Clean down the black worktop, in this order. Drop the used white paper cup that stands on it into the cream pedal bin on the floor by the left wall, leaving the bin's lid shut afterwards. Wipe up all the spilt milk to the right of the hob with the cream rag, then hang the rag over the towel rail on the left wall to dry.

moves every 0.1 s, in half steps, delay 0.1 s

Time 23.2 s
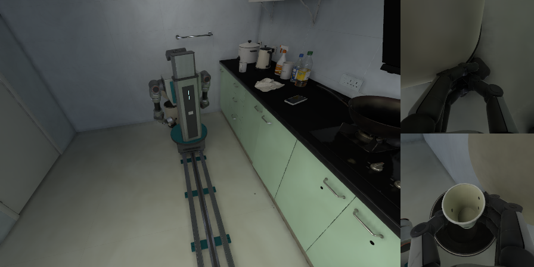C538 R390743773427558536533483593049t500462645i523530647m500529647r477527646e496742708 L391848742517587547583513445000t500500642i523511640m500489649r477507639e368743653

R494506500 Lt500493496m500514494
Lt500494496
hold
Lt500492496m500515494
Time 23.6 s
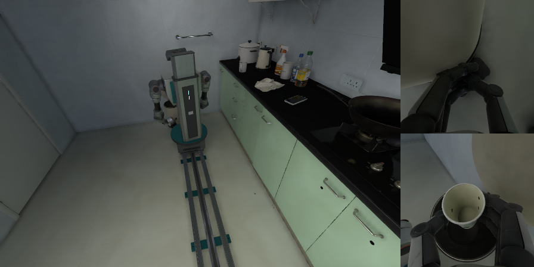C538 R388744772427558536533483593049t500462645i523530647m500529647r477527646e494742707 L391848742517587547583513445000t500500642i523510640m500489649r477507640e368743653

Lt500489494i500494503m500516493r500497503
R499502502
Lt500492496i500493504m500515494r500496504
R499502502 Lt500493496
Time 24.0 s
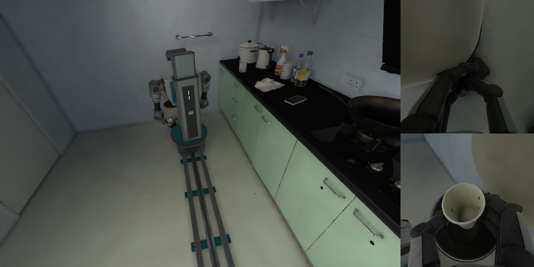C538 R388744772427558536533483593049t500462645i523530647m500529647r477527646e494742707 L391848742517587547583513445000t500499642i523511640m500489649r477508639e368743653

Lt500494497i500492504m500515494r500495504
Lt500496498i500491504m500513495r500494505
hold
Lt500496498
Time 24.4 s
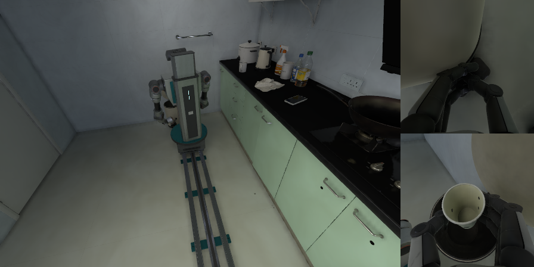C538 R388745773427558536533483593049t500462645i523530647m500529647r477527646e494742707 L391848742517587547583513445000t500500642i523510640m500489649r477507640e368743653

Lt500495497
hold
hold
Lt500493496i500492503m500514494r500495504
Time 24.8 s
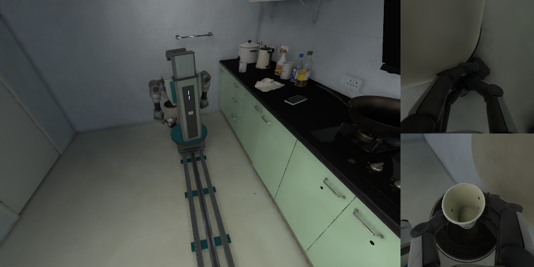C538 R388745773427558536533483593049t500462645i523530647m500529647r477527646e494742707 L391848742517587547583513445000t500500642i523510640m500489649r477507640e368743653

hold
Lt500492496i500493504m500515494
Lt500490494i500493503m500516493r500497503
hold
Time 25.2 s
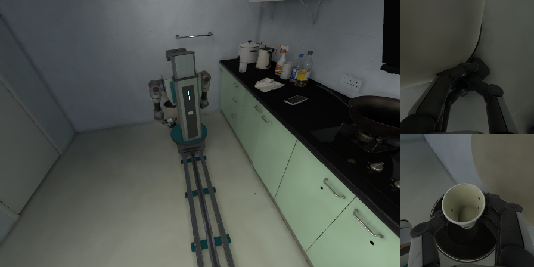C538 R388745773427558536533483593049t500462645i523530647m500529647r477527646e494742707 L391848742517587547583513445000t500500642i523510640m500489649r477507640e368743653

Lt500492496i500493504m500515494r500496504
Lt500490495i500493504m500517493r500497504
hold
Lt500494497i500492504m500514494r500495504
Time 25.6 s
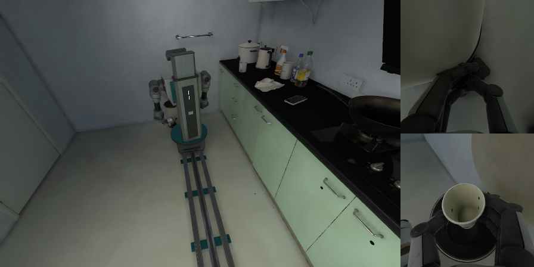C538 R388745773427558536533483593049t500462645i523530647m500529647r477527646e494742707 L391848742517587547583513445000t500499642i523511640m500489649r477508640e368743653

Lt500499499i500489505m500512495r500492505
Lt500500499m500511496r500492506
Lt500496498i500491505m500513495r500494505
Lt500489494i500494503m500516493r500497503
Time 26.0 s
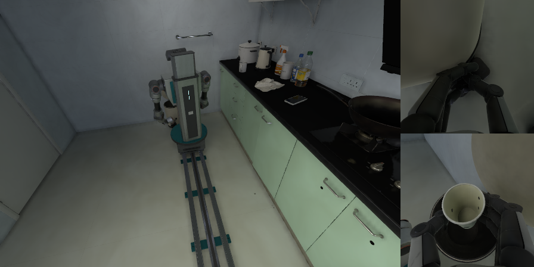C538 R388744773427558536533483593049t500462645i523530647m500529647r477527646e494742707 L391848742517587547583513445000t500501642i523510640m500489649r477507640e368743653

Lt500487492i500495502m500517492r500498502
Lt500491495i500494503m500515494r500496504
Lr500496504
Lt500490494i500494503m500517492r500497503
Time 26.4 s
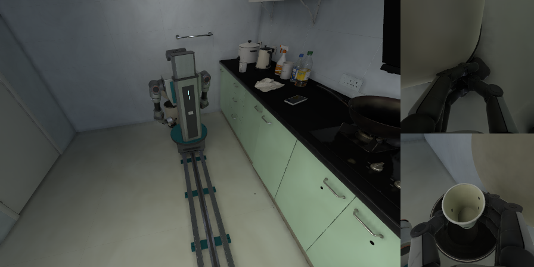C538 R388745773427558536533483593049t500462645i523530647m500529647r477527646e494742707 L391848742517587547583513445000t500499641i523511640m500489649r477508639e368743653

Lt500491495i500493503m500516493
hold
Li500494503m500517493
Lt500491495
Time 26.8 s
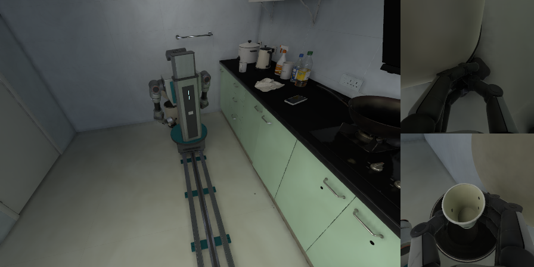C538 R388745773427558536533483593049t500462645i523530647m500529647r477527646e494742707 L391848742517587547583513445000t500499641i523511639m500489649r477508639e368743653

hold
hold
Li500493504m500516493r500496504
hold
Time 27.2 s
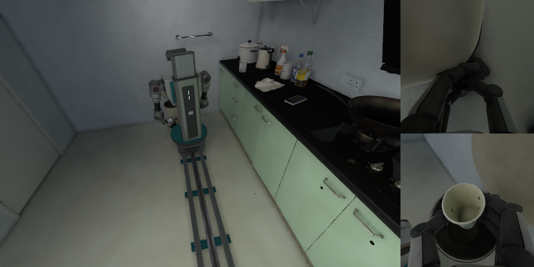C538 R388745773427558536533483593049t500462645i523530647m500529647r477527646e494742707 L391848742517587547583513445000t500498641i523511639m500489649r477508639e368743653

Lt500492496
Lt500493496
Lt500494497i500492504m500515494r500495504
Lt500495497
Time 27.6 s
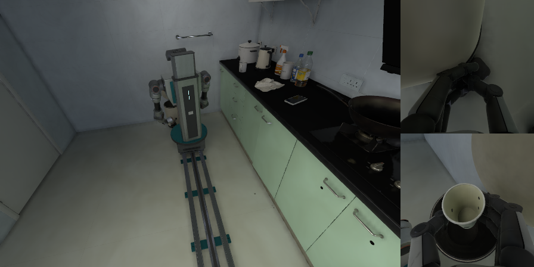C538 R388745773427558536533483593049t500462645i523530647m500529647r477527646e494742707 L391848742517587547583513445000t500499641i523511640m500489649r477508639e368743653

hold
hold
Lt500493496
Lt500492496i500493504r500496504
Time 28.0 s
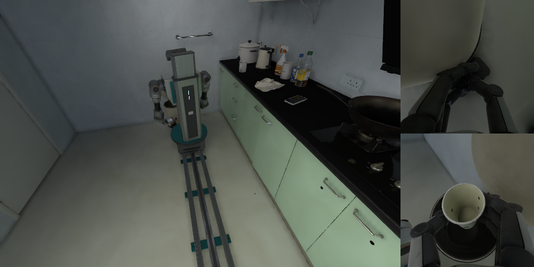C538 R388745773427558536533483593049t500462645i523530647m500529647r477527646e494742707 L391848742517587547583513445000t500499642i523511640m500489649r477508639e368743653

hold
Lt500493496r500495504
Lt500496498i500491504m500513495r500494505
hold
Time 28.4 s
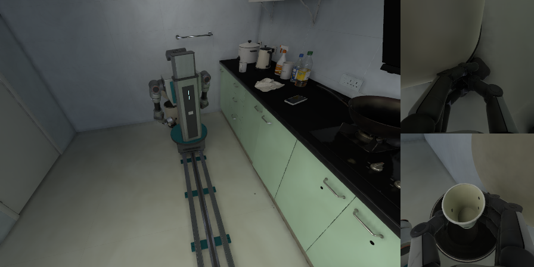C538 R388745773427558536533483593049t500462645i523530647m500529647r477527646e494742707 L391848742517587547583513445000t500499642i523510640m500489649r477508640e368743653

hold
hold
Lm500514494
hold
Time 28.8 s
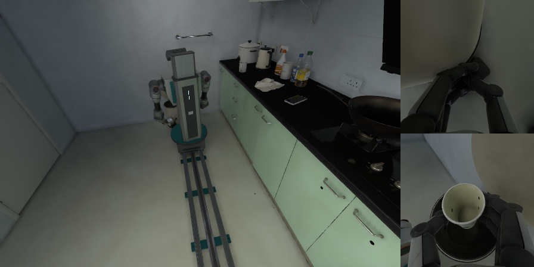C538 R388745773427558536533483593049t500462645i523530647m500529647r477527646e494742707 L391848742517587547583513445000t500499642i523510640m500489649r477508640e368743653

hold
Lt500495497
hold
hold
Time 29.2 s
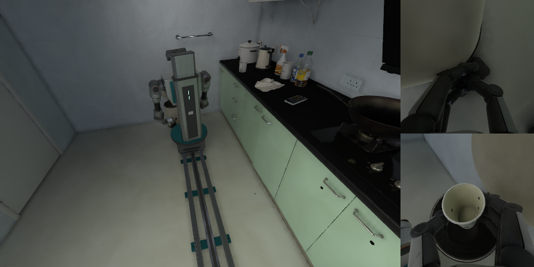C538 R388745773427558536533483593049t500462645i523530647m500529647r477527646e494742707 L391848742517587547583513445000t500499642i523510640m500489649r477508640e368743653

Lt500493497i500492504m500515494r500495504
R500506500t500502500i500498500m500498500 Lt500492496i500493503
R500524500t500501500i500499500m500499500 Lt500493496
R500544500t500499500i500501500m500501500r500501500 Lt500496498i500491504m500513495r500494505
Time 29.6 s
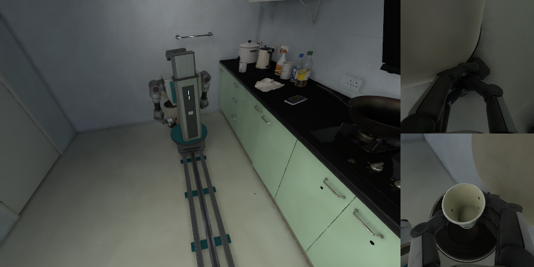C538 R388747772427558536533483593050t500462645i523530647m500529647r477527646e495742707 L391848742517587547583513445000t500499642i523511640m500489649r477508640e368743653

R501554503t500499500i500502500m500501500r500502500e511504487 Lm500514494
R499554502t500498500i500502500m500502500r500503500e509504486 Lt500495497i500492504r500495504
R500550500t500497500i500503500m500503500r500503500e508502490
R501540498t500493500i500508500m500509500r500509500 Lt500494497
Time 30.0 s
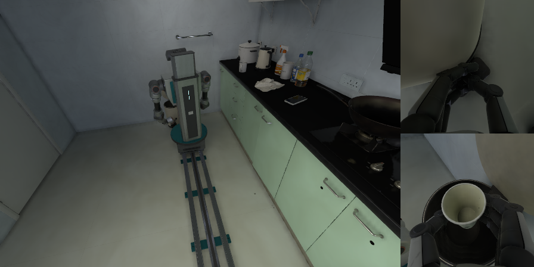C538 R388757773427558536533483593053t500460645i523532647m500531647r477529646e496743705 L391848742517587547583513445000t500499642i523510640m500489649r477508640e368743653

R501522498t500488500i500514500m500515500r500516501 Lm500515494
Rt500485500i500518500m500518500r500520501 Lt500493496
Rt500489500 Lt500494497
Rt500495500r500509500
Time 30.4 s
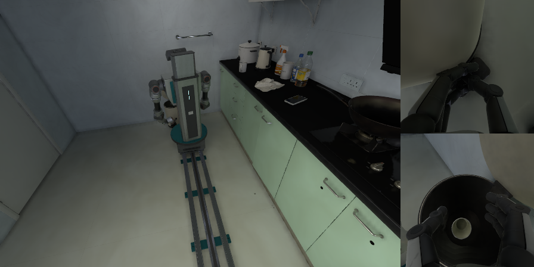C538 R388761772427558536533483593081t500448645i523547647m500547647r477546647e498743704 L391848742517587547583513445000t500499642i523510640m500489649r477508640e368743653

Rt500499500
Rt500501500
hold
hold
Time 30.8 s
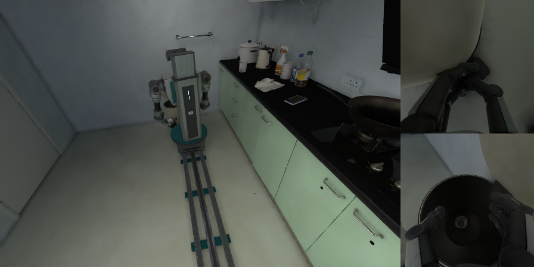C538 R388761772427558536533483593087t500446645i523551647m500551647r477552647e498743704 L391848742517587547583513445000t500499642i523510640m500489649r477508640e368743653

hold
R502496501
R515478494
R530456487
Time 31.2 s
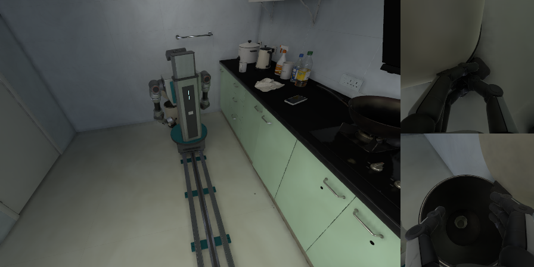C538 R389760772427558536533483593087t500447645i523551647m500551647r477552647e498743704 L391848742517587547583513445000t500499642i523510640m500489649r477508640e368743653

R542436480e526502492
R551426479e528502492
R556422489e528498505
R559422501499500497500e527494522
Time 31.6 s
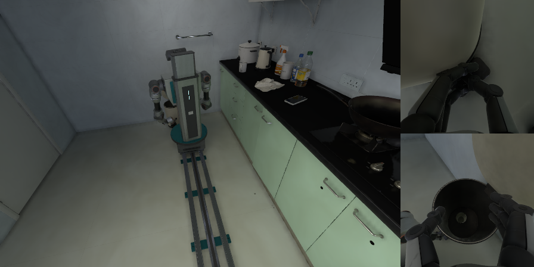C538 R401742768427558537533483593087t500447645i523551647m500551647r477552647e505743702 L391848742517587547583513445000t500499642i523510640m500489649r477508640e368743653

R561424514498504493500e518490535
R563430527497508489500e509488549
R563434540497508489500e506484559
R563436546497508489500e506478565 L501504503
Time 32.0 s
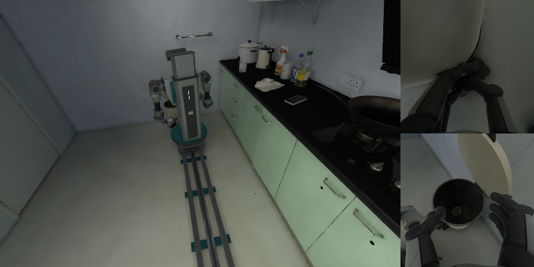C538 R413728772432562539536482592087t500447645i523551647m500551647r477552647e508741709 L391848742517587547583513445000t500499642i523510640m500489649r477508640e368743653

R562436548497508489500e506472570 L503492503
R561438550497508489500e507468572 L503480503
R562438548499506489500e527456583 L501468504t500495498i500494503m500514495r500496503
R559440545499506489500e553440594 L498464506t500496498i500494503m500513495r500497502
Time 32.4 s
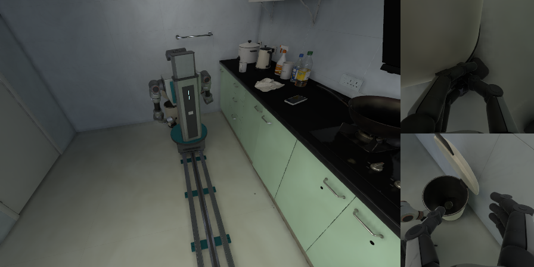C538 R429713783440569542540480590087t500447645i523551647m500551647r477552647e512733728 L391844742517587547583513445000t500499642i523507642m500489649r477504643e367743649

R547452537499506491500e550442578 L498466506t500497499i500493503m500512495r500497502
R532468525498504493500e529460546 L501464503t500501501i500492504m500510496r500496502
R516484514e508482520 L498454493
Re501496504 L492442480t500502501i500492503m500509496r500497501
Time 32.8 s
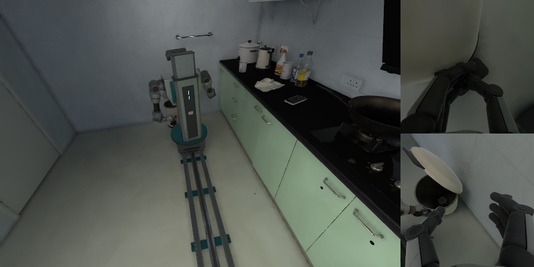C538 R437705789445572543541479589087t500447645i523551647m500551647r477552647e520725739 L391836741517587547583513445000t500501643i523503644m500489649r477500645e366744643

L484428467t500502501i500495502
L475418462t500498499i500499500m500510496r500500499
L461416466t500492495i500504498m500513494r500504498e466490438
L450418473t500490495i500505498m500514494r500505498
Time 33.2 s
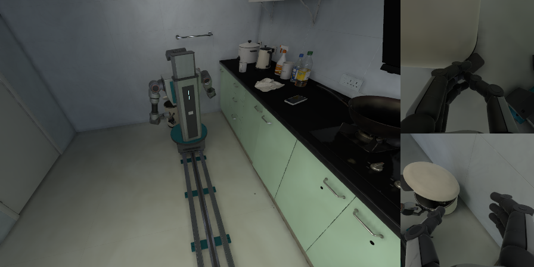C538 R437705789445572543541479589087t500447645i523551647m500551647r477552647e520725739 L386821734517587547583513445000t500502643i523499645m500490649r477499645e361743631

L442422477t500487493i500506497m500516493r500506498
L444428479r500504498
L453442482t500496498i500499501m500513495r500498501e462484475
L468460489t500499500i500496502m500511495r500495502
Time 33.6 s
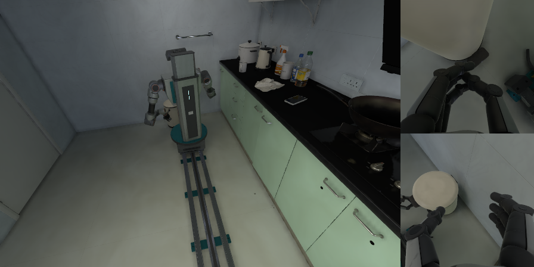C538 R437705789445572543541479589087t500447645i523551647m500551647r477552647e520725739 L374805730517587547583513445000t500498641i523505643m500489649r477505643e351739622

L483480494t500499500
Lm500512495r500498501
Lt500496498i500499500m500513495
Lr500501500
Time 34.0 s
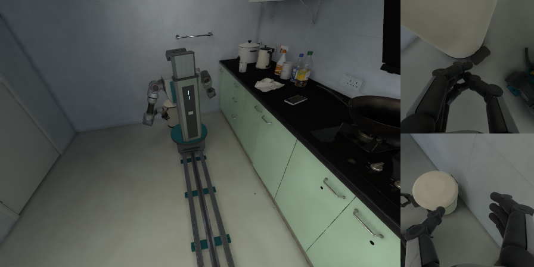C538 R437705789445572543541479589087t500447645i523551647m500551647r477552647e520725739 L371801728517587547583513445000t500500643i523501645m500489649r477500645e347738620

Lm500512495
Li500501500
hold
Lt500497498
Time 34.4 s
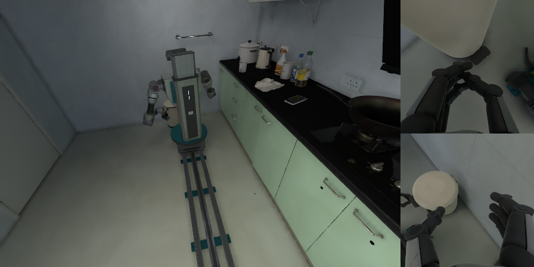C538 R437705789445572543541479589087t500447645i523551647m500551647r477552647e519725739 L371801728518587547583513445000t500500642i523501644m500489649r477501645e347738620

Lt500498499i500499500m500511495r500499500
hold
Lt500494497i500501499m500513494r500501499
Lt500491495i500503499m500515494r500503499
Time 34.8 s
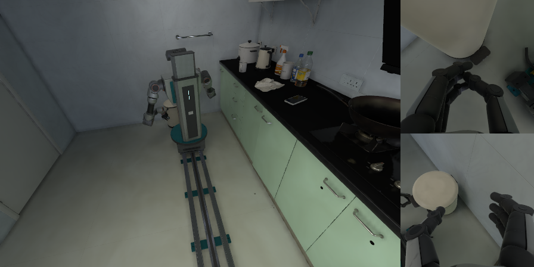C538 R437705789445572543541479589087t500447645i523551647m500551647r477552647e519725739 L371801728518587547583513445000t500500642i523501644m500489649r477501645e347738620

Lt500489494i500504498m500516493r500504498
Lt500491495r500502499
R500498500 L500498500t500495497i500499500m500514494r500499500
R500492500e500490500 L500492500e503492499
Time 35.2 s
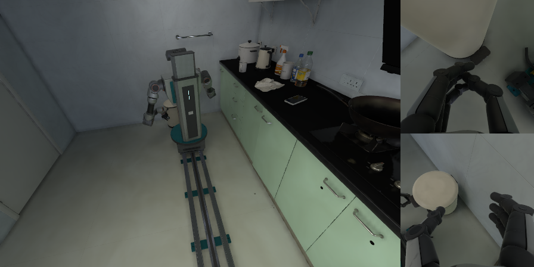C538 R437705789445572543541479589087t500447645i523551647m500551647r477552647e519725740 L371801728518587547583513445000t500499642i523504643m500489649r477504643e347738620

R500484500e501482498 L500484500t500494497i500499501m500515494r500500501e503482499
R500478500e501476498 L500478500t500490494i500502499m500517493r500502499e500476500
R500472500e500472500 L500472500t500491495i500502499m500516493e500470500
R500464500e500464500 L500464500t500495497i500499500m500514494r500499500e500464500
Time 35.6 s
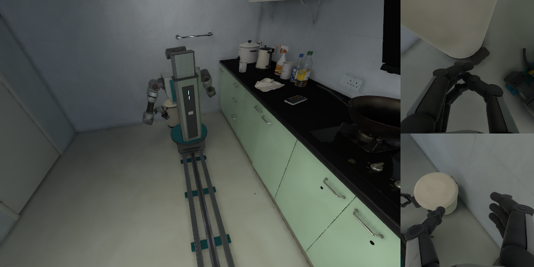C538 R437701789445572543541479589087t500447645i523551647m500551647r477552647e520721739 L371797728518587547583513445000t500499641i523504643m500489649r477504643e348734620

R500458500e499458502 L500458500t500494497i500499501m500515494r500499501e500460500
R500454500e498456506 L500454500t500493496i500500501m500516493r500500501e498458499
R500452500e497456508 L500450500t500491495i500501500r500501499e496458499
R500456500e499458504 L500456500t500495498i500499500m500514494r500499500e498460499
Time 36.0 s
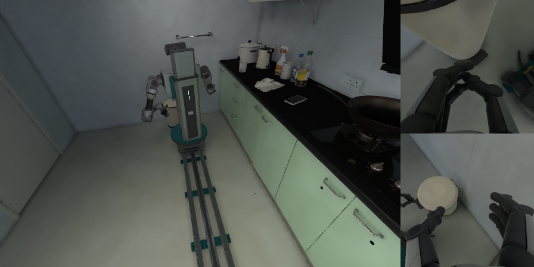C538 R437691789445572543541479589087t500447645i523551647m500551647r477552647e519712740 L371787728517587547583513445000t500499641i523503644m500489649r477503644e347726619

R500458500e499460502 L500460500t500498499i500498501m500513495r500498501e500460500
R500460500e500460500 L500460500t500496498i500499500m500514494r500498501e500460500
R500460500e500460500 L500460500t500495497e500460500
R500464500e501462498 L500462500e500460500
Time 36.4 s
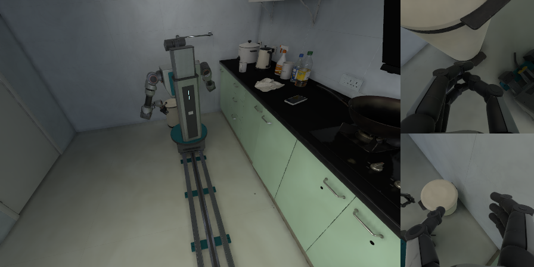C538 R437681789445572543541479589087t500447645i523551647m500551647r477552647e519703741 L371778728518587547583513445000t500499642i523502644m500489649r477502644e347717619

R500462500e500460500 L500462500t500493496i500501500m500515494r500501499e500460500
R500462500e500460500 L500462500t500492495i500502499m500516493r500502499e500460500
R500460500e500460500 L500460500t500491495r500502499e500460500
R500460500e500460500 L500460500t500491495r500502499e500460500
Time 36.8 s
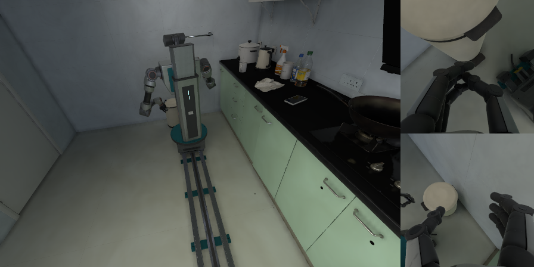C538 R437672789445572543541479589087t500447645i523551647m500551647r477552647e519692741 L371768728518587547583513445000t500499641i523504643m500489649r477503643e347705619

R500462500e501460498 L500462500t500490494m500517492r500502499e502460501
R500460500e500460500 L500460500t500492496m500516493r500501500e500460500
R500460500e500460500 L500460500e500460500
R500460500e500460500 L500462500t500493496r500499500e500460500
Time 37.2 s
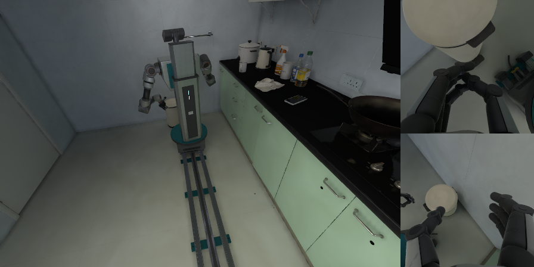C538 R437663789445572543541479589087t500447645i523551647m500551647r477552647e519683741 L371759728518587547583513445000t500498641i523504643m500489649r477505643e347696619

R500458500e499460502 L500458500t500496498i500498501m500514494r500498501e500460500
R500460500e500460500 L500458500e500460500
R500462500e501462498 L500462500t500494497i500499501m500515494e500460500
R500460500e500460500 L502460501t500494497e500460500
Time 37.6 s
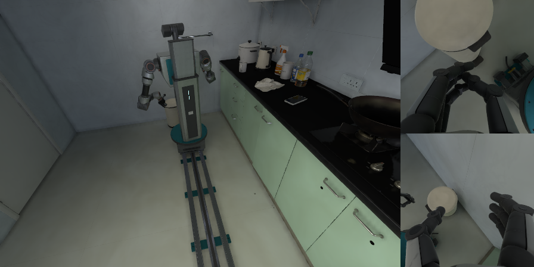C538 R437654789445572543541479589087t500447645i523551647m500551647r477552647e519674741 L371750728518587547583513445000t500499641i523503643m500489649r477503644e347687619

R500460500e500460500 L500460500t500495497e500460500
R500460500e500460500 L500460500t500496498i500499500m500514494r500499500e500460500
R500462500e501460498 L500462500t500497498e500460500
R500462500e501460498 L500462500t500495498e500460500
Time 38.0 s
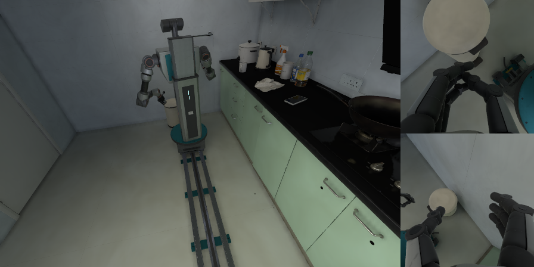C538 R437646789445572543541479589087t500447645i523551647m500551647r477552647e519667741 L371742728518587547583513445000t500499641i523503644m500489649r477503644e347681619

R500460500e500460500 L500460500t500491495i500502499m500516493r500502499e500460500
R500460500e500460500 L500460500t500489494i500503499m500517493r500503499e500460500
R500458500e500460500 L500460500t500492495i500502499m500516493r500502499e500460500
R500458500e499460502 L500458500t500495498i500499501m500515494r500499501e500460500
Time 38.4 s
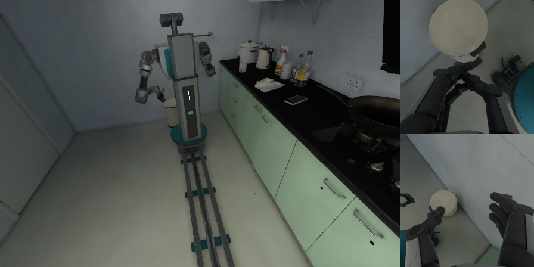C538 R437635789445572543541479589087t500447645i523551647m500551647r477552647e519656741 L371732728518587547583513445000t500498641i523504643m500489649r477504643e347669619

R500460500e500460500 L500460500t500498499i500497501m500514494r500497501e500460500
R500460500e500460500 L500460500e500460500
R500462500e500460500 L500460500t500499499i500497501m500512495r500497501e500460500
R500462500e501462498 L500462500t500493496i500501499m500515493r500501499e500460500
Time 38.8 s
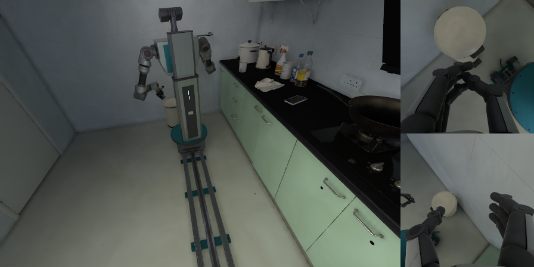C538 R437626789445572543541479589087t500447645i523551647m500551647r477552647e519647741 L371722728518587547583513445000t500499642i523502644m500489649r477502644e347660619

R500464500e501462498 L500464500t500490494i500504498m500517492r500503498e502460501
R500468500e502464494 L500468500t500487493i500505498m500518492r500505498e502462501
R500474500e503468492 L500474500t500487492i500504498m500519491e504464501
R500480500e502476494 L500480500t500491495i500501500m500517493r500501500e502474501
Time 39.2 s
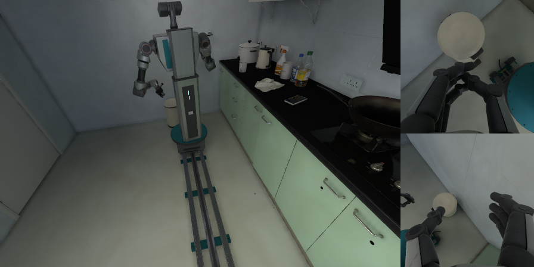C538 R437619789445572543541479589087t500447645i523551647m500551647r477552647e519639740 L371715728518587547583513445000t500497640i523506642m500488649r477505642e348652620

R500488500e501488498 L500488500t500497499i500497502m500515494r500497502e500486500
Lt500498499i500496502
Lt500501500i500495502m500513495r500495502
Lt500501501i500496502m500512496r500496502
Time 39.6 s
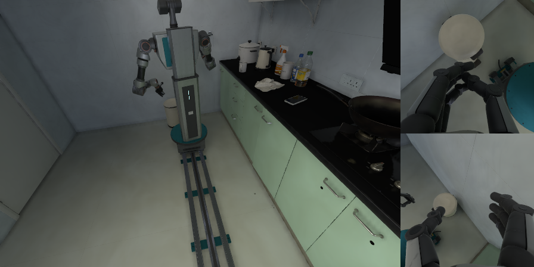C538 R437618789445572543541479589087t500447645i523551647m500551647r477552647e520637739 L371714728518587547583513445000t500499641i523502644m500488649r477503644e348650620

Lt500495498i500501500m500515494r500500499
Lt500491495i500503498m500516493r500503498
Lt500496498i500501500m500513495r500501500
hold
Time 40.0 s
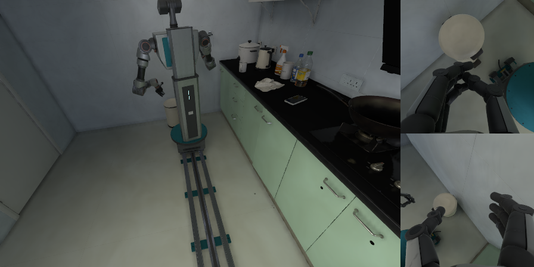C538 R437618789445572543541479589087t500447645i523551647m500551647r477552647e520637739 L371714728518587547583513445000t500498641i523503643m500489649r477503643e348650620

Lt500495498i500500501m500514494r500500501 B500500498
Lt500499500i500498501m500512495r500498501 B499500493
Lt500502501i500497501m500510496r500497501 B498500487
Lt500505502i500495501m500508496r500495501 B497501481
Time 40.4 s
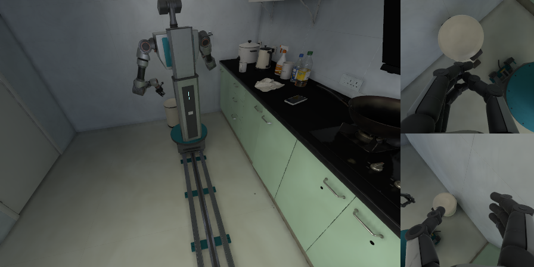C538 R439618789446572544543479588087t500447645i523551647m500551647r477552647e520637739 L372714729518587546582513444000t500499642i523501645m500489650r477502645e347650620

Lt500501501i500498501m500510496r500498501 B496501475
Lt500491495i500504498m500515493r500504498 B495500470
Lt500485491i500508496m500518492r500508496 B494501464
Lt500491495i500505498m500515494r500505498 B493501458
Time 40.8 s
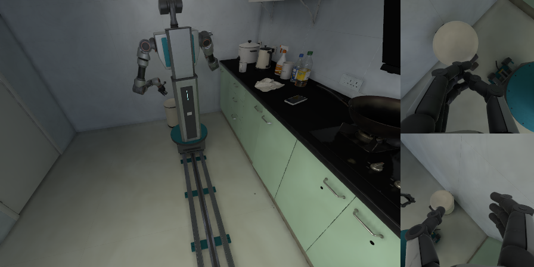C538 R451618787450572548550479584087t500447645i523551647m500551647r477552647e528637731 L380714733522587545577513437000t500500642i523501645m500490649r477501645e346650626

Lt500492496i500502499m500515493 B492500453
Lt500495498i500499501m500515494r500499501 B491500449
Lt500497499i500497501m500513494r500497501 B490500444
Lt500499500i500496502m500512495r500496502 B488500440
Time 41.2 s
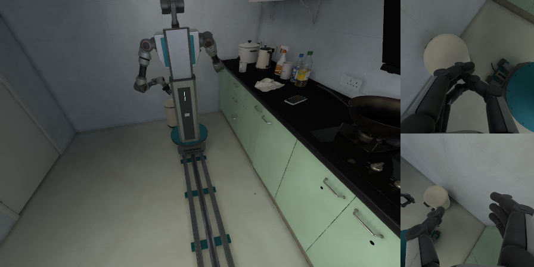C538 R474618782457572555562479576087t500447645i523551647m500551647r477552647e541637715 L396714739528587541567513427000t500499641i523504643m500489649r477504643e346650638

Lt500499499 B487499436
Lt500497498i500499500m500513494r500499500 B486498432
Lm500513495 B485497428
Lt500491495i500503498m500515493r500503498 B485496425
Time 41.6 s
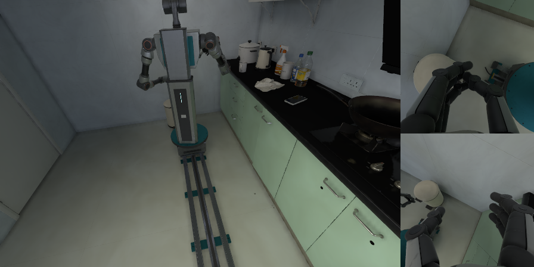C538 R504618768470572563576479561087t500447645i523551647m500551647r477552647e555637690 L419714742536587534550513414000t500500642i523501644m500489649r477501645e349650652

Lt500487493i500505498m500518492r500505498 B484495423
Lt500486491i500506497m500519491r500506497 B483494422
Lt500491495i500502499m500517492r500502499 B483493420
Lt500497499i500497502m500514495r500497502 B484491418
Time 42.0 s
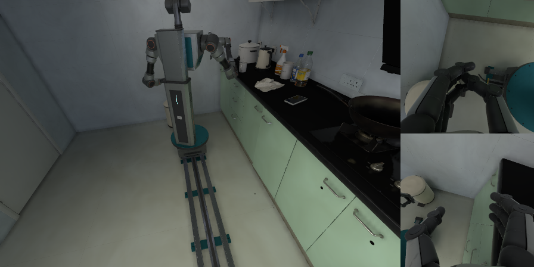C538 R541618739488572569590479538087t500447645i523551647m500551647r477552647e569637647 L451714738544587523525513404000t500497640i523506642m500488649r477506642e361650672

R500500500 Lt500497499i500497502m500515494r500497502 B484490417
Li500497501m500514494r500497501 B484489417
Lt500503501i500495502m500511496r500495502 B485488418
Lt500502501i500496502r500496502 B486488418
